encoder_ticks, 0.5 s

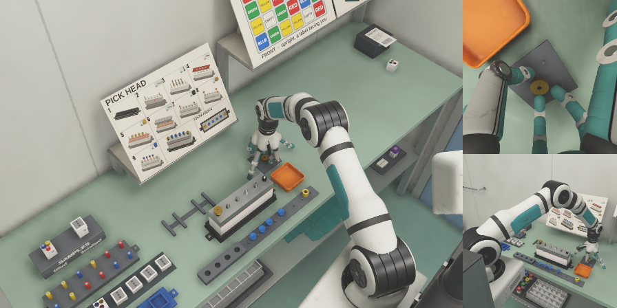R joints 30 63 71 0 46 -23, 625 -326 21, 0 0 -100, 99 -14 0, 35, tips 0 -26 146, 107 -35 134, 14 21 146, -15 21 146, -107 -35 135. Torso joints 791. Camera -5 597 1409, 41 -48 -78, -76 -65 0
2391,2761,2858,2053,2570,1792,35,0,-26,146,107,-35,134,14,21,146,-15,21,146,-107,-35,135,791

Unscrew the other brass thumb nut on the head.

2389,2733,2878,2052,2579,1874,36,0,-26,146,112,-36,130,15,21,146,-15,21,146,-111,-36,131,791
